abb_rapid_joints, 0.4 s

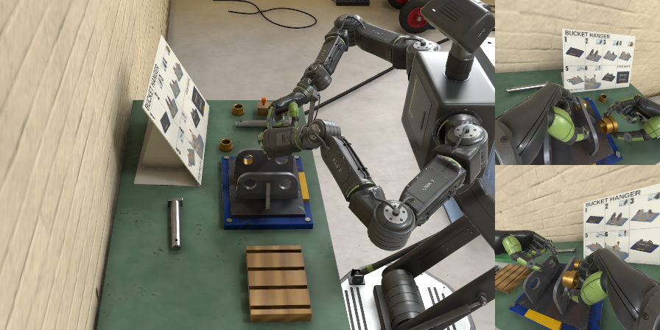R joints 79 59 -91 126 29 -29 114, 465 -53 983, 9 80 -60, 99 2 16, 20, tips 15 23 124, 14 72 125, 6 45 63, -10 42 56, -22 42 51. L joints 76 48 -70 118 59 -55 91, 492 38 1016, 0 -69 -73, -100 -1 1, 29, tips 15 -16 124, 16 -78 125, 6 -43 74, -10 -40 66, -21 -39 59. Torso joints 377. Base. Camera 646 1501 2072, -4 -79 -61, -100 3 3
T_ROB_R: MoveAbsJ [78.9,59.0,-90.8,126.3,28.7,-28.5,114.2], vmax, fine, tool0;
T_ROB_R: g_MoveTo 20.3;
T_ROB_R: Set_thumb [15.0,23.2,124.3];
T_ROB_R: Set_index [14.0,72.5,125.3];
T_ROB_R: Set_middle [6.2,44.6,62.9];
T_ROB_R: Set_ring [-10.4,41.9,56.1];
T_ROB_R: Set_little [-22.0,41.7,50.9];
T_ROB_L: MoveAbsJ [76.1,47.6,-70.3,118.4,59.4,-54.6,90.6], vmax, fine, tool0;
T_ROB_L: g_MoveTo 29.5;
T_ROB_L: Set_thumb [15.0,-16.1,124.2];
T_ROB_L: Set_index [15.5,-77.8,125.4];
T_ROB_L: Set_middle [6.1,-43.3,74.0];
T_ROB_L: Set_ring [-9.7,-40.2,65.9];
T_ROB_L: Set_little [-21.5,-39.4,59.3];
Set_torso [377.5];
Set_base [0.0,0.0,0.0];

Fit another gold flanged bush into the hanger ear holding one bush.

T_ROB_R: MoveAbsJ [72.8,56.6,-91.2,126.5,13.5,-32.9,116.8], vmax, fine, tool0;
T_ROB_R: g_MoveTo 5.3;
T_ROB_R: Set_thumb [16.0,49.2,116.3];
T_ROB_R: Set_index [18.2,45.8,117.5];
T_ROB_R: Set_middle [6.2,44.6,62.8];
T_ROB_R: Set_ring [-10.4,42.9,56.1];
T_ROB_R: Set_little [-21.3,40.9,51.4];
T_ROB_L: MoveAbsJ [79.1,41.8,-74.9,113.1,56.7,-62.1,86.8], vmax, fine, tool0;
T_ROB_L: g_MoveTo 30.0;
T_ROB_L: Set_thumb [14.5,-15.3,124.2];
T_ROB_L: Set_index [15.0,-78.5,125.3];
T_ROB_L: Set_middle [6.1,-43.6,73.5];
T_ROB_L: Set_ring [-9.8,-40.0,65.4];
T_ROB_L: Set_little [-21.2,-39.3,58.7];
Set_torso [372.7];
Set_base [0.0,-0.1,0.0];
